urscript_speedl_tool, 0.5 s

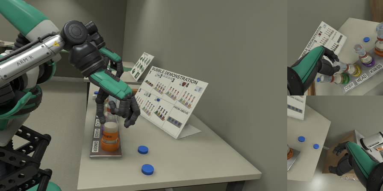R -48 212 437, 0 100 0, 100 0 3, 47, tips 15 15 124, 24 78 125, 6 78 125, -10 40 66, -21 39 59. L -121 190 821, 4 100 7, -100 4 -6, 12, tips 16 -33 125, 24 -59 125, 6 -62 125, -10 -43 58, -21 -41 53. Base. Camera 1231, 4 30 95, 99 -12 0

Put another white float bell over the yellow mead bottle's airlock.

speedl(in_tool([0.000, 0.000, 0.000, 0.00, 0.00, 0.00]), a=5) # right
rq_move(128) # right
set_thumb([0.000, 0.000, 0.000]) # right
set_index([0.000, 0.000, 0.000]) # right
set_middle([0.000, 0.000, 0.000]) # right
set_ring([0.000, 0.000, 0.000]) # right
set_little([0.000, 0.000, 0.000]) # right
speedl(in_tool([0.000, -0.002, 0.003, 0.00, 0.00, 0.00]), a=5) # left
rq_move(214) # left
set_thumb([0.000, 0.018, 0.004]) # left
set_index([0.001, -0.007, 0.002]) # left
set_middle([0.000, -0.013, 0.004]) # left
set_ring([0.000, 0.000, 0.000]) # left
set_little([0.000, 0.000, 0.000]) # left
set_base([0.000, 0.000, 0.000])
